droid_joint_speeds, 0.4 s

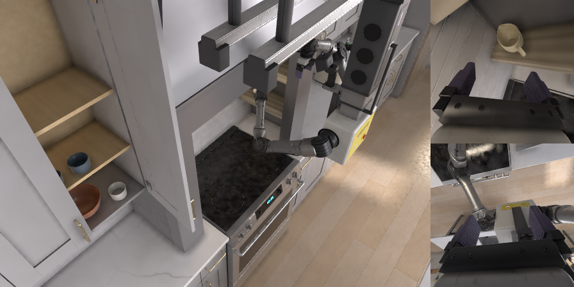R joints 144 3 -79 69 -39 115 -96, 305 58 804, 0 0 -100, 0 -100 0, 94. L joints 63 16 -39 96 53 -69 -42, 640 0 483, 57 -67 -47, -74 -18 -65, 94. Torso joints 599. Base. Camera -433 1583 1892, 49 -51 -71, -75 -66 -4

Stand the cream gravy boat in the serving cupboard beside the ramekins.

[0.00, 0.00, 0.00, 0.00, 0.00, 0.00, 0.00, 0.00, 0.49, -0.54, -0.13, -1.17, 0.33, -0.71, 0.47, 0.00, 0.000, 0.000, 0.000, 0.000]
